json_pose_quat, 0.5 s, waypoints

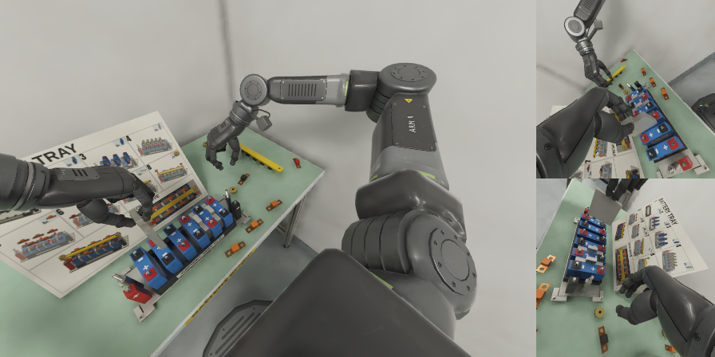R 457 -241 152, 0 0 -100, 34 94 0, 22, tips 15 28 125, 23 65 126, 6 65 125, -10 40 66, -21 39 59. L 370 3 220, 0 -1 -100, -13 99 -1, 7, tips 15 -36 124, 24 -58 125, 6 -58 125, -10 -43 56, -22 -41 51. Base. Head -42 45. Camera 85 -56 531, 48 -47 -74, -67 -74 4
{"right": {"position": [0.457, -0.241, 0.152], "rotation": [0.001, 0.174, 0.985, 0.002], "gripper": 0.022, "thumb": [0.015, 0.028, 0.125], "index": [0.023, 0.065, 0.126], "middle": [0.006, 0.065, 0.125], "ring": [-0.010, 0.040, 0.066], "little": [-0.021, 0.039, 0.059]}, "left": {"position": [0.370, 0.003, 0.220], "rotation": [0.002, 0.065, -0.998, 0.005], "gripper": 0.007, "thumb": [0.015, -0.036, 0.124], "index": [0.024, -0.058, 0.125], "middle": [0.006, -0.058, 0.125], "ring": [-0.010, -0.043, 0.056], "little": [-0.022, -0.041, 0.051]}, "base": [0.000, 0.000, 0.000], "head": [-0.732, 0.787]}

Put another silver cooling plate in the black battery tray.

{"right": {"position": [0.457, -0.240, 0.152], "thumb": [0.015, 0.029, 0.125], "little": [-0.021, 0.039, 0.060]}, "left": {"position": [0.366, -0.009, 0.183], "rotation": [0.001, 0.065, -0.998, 0.000], "gripper": 0.000, "thumb": [0.017, -0.055, 0.117], "index": [0.022, -0.048, 0.122], "middle": [0.005, -0.048, 0.121], "little": [-0.021, -0.040, 0.053]}, "base": [0.000, -0.001, -0.001], "head": [-0.729, 0.787]}
